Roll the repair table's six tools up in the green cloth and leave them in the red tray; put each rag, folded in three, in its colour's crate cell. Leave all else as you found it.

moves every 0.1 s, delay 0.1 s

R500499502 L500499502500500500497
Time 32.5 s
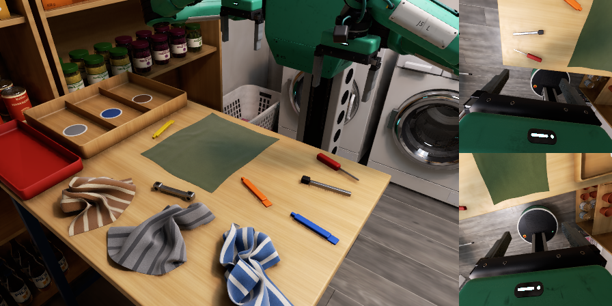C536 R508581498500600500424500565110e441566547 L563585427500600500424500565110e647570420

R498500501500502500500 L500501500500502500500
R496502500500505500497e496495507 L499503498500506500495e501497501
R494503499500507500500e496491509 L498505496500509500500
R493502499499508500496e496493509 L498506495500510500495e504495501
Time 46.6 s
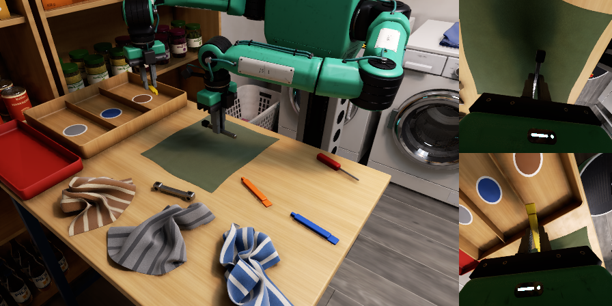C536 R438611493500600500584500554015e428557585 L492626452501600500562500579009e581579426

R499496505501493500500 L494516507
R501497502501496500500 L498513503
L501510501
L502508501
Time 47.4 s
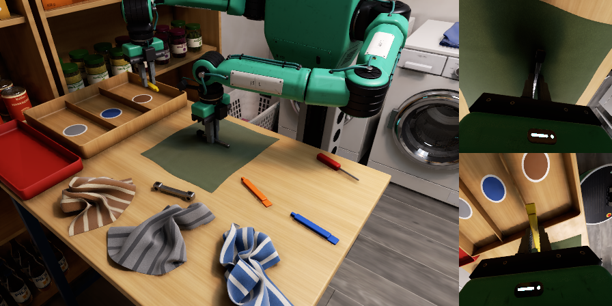C536 R437610495500600501578500563015e428557587 L488636455500600500562500579009e577584428

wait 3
R502499499 L502499499
L503499499
hold
hold
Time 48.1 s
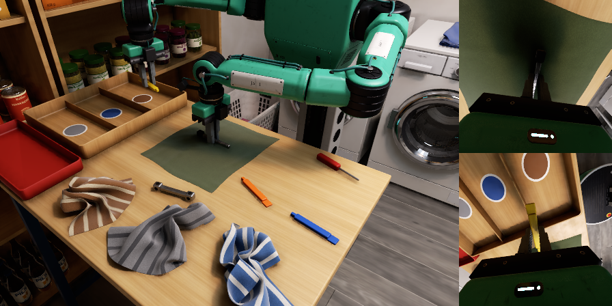C536 R438610494500600501578500563015e428557587 L488636455500600500562500579009e577584428

hold
L501499500500500500513
hold
hold
hold
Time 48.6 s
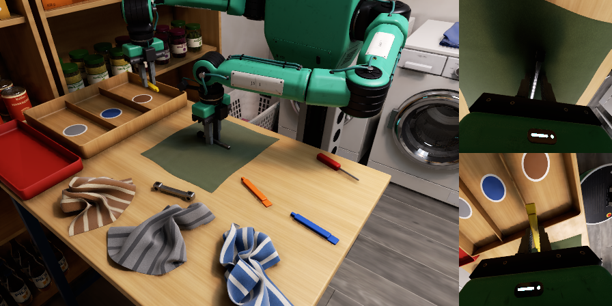C536 R438610494500600501578500563015e428557587 L488636455500600500562500579022e577584428

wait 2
L502490499e500492499
L504481498
L506478497
L508480496
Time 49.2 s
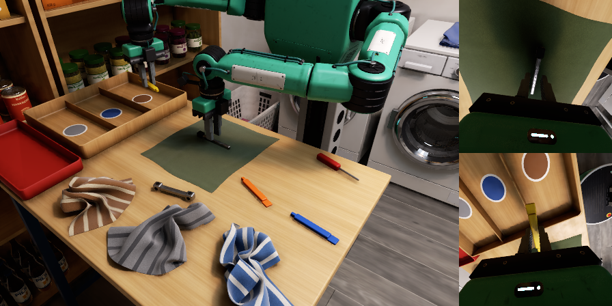C536 R438610494500600501578500563015e428557587 L489631454500600500562500579022e578581428

L510487494500501500500
L514494493500501500505
L520497491500501500500
L525498490500502500500
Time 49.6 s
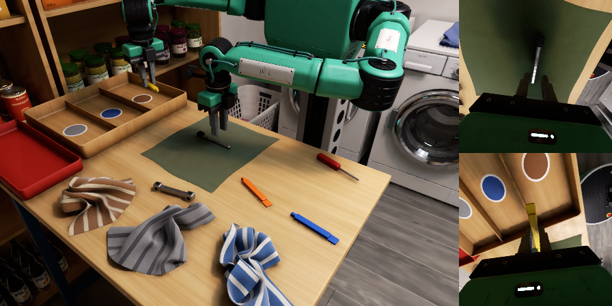C536 R437610494500600501578500563015e428557587 L494627452500600500563500578027e582579425

L531498489500502500500
L536497488500503500500
L540497486500504500500e537497489
L542498486500504500506
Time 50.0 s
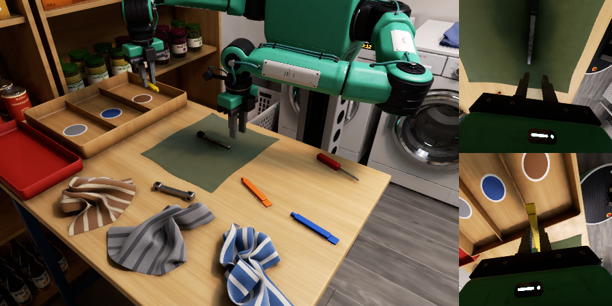C536 R438610494500600501578500563015e428557587 L508626447500600500566500575027e595579421

L545498485501504500500
L546498485501504500500
L547498485500504499503
L547498485500504499506
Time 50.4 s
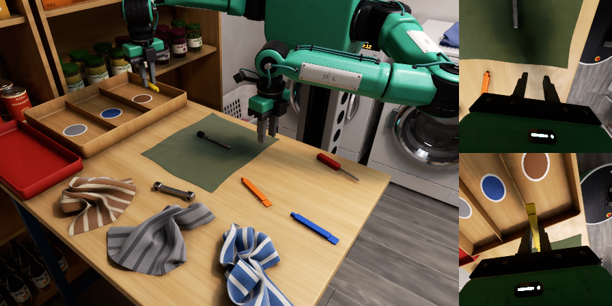C536 R438610494500600501578500563015e428557587 L528625440499600500570500571036e616579418

R501499501 L545499485500504500500
L544499486500504500500e545497504
L541498488500504499500e542494505
L537498489500504499503
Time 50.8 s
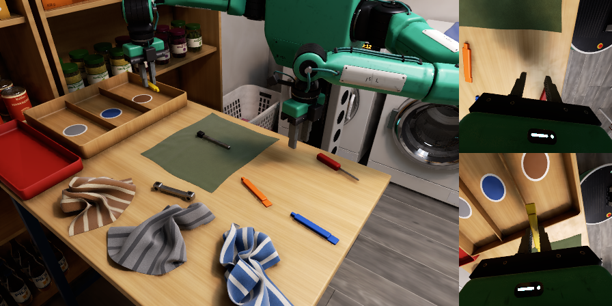C536 R438610494500600501578500563015e428557587 L548625434499600500575500566039e637578419

L531498490500503500500
L527499490500502500500
L522502491500502499500
L518504493500502499500
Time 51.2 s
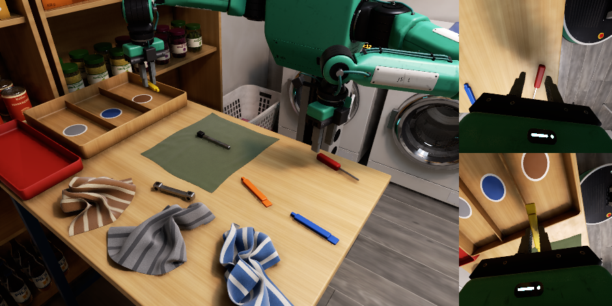C536 R438610494500600501578500563015e428558587 L561625429500600500578500563042e653577422

L514509494500502500500
L511514495
L507516497500501500500
L504515499
